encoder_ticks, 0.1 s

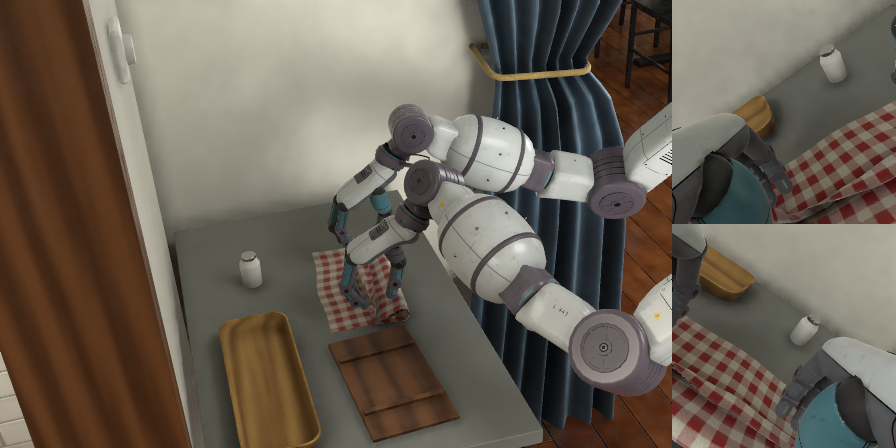R joints 46 19 -8 88 28 -79 -8, 812 -270 902, 0 0 -100, 96 27 0, 38, tips 21 27 153, 30 87 155, 6 83 154. L joints 63 9 -56 85 8 -92 66, 779 -80 902, 0 0 -100, -96 -27 0, 37, tips 22 -28 153, 29 -87 155, 6 -83 154. Torso joints 526. Base. Camera 653 1311 1912, 11 -85 -52, -99 -8 -9
2572,2263,1960,3054,2361,1150,1961,38,21,27,153,30,87,155,6,83,154,2768,2148,1414,3020,2144,999,2802,37,22,-28,153,29,-87,155,6,-83,154,526,0,0,2048

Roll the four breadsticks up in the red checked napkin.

2578,2262,1959,3049,2361,1148,1961,46,22,25,153,30,91,154,6,91,154,2771,2146,1416,3018,2147,997,2800,45,22,-25,153,29,-91,155,5,-91,155,526,0,0,2048
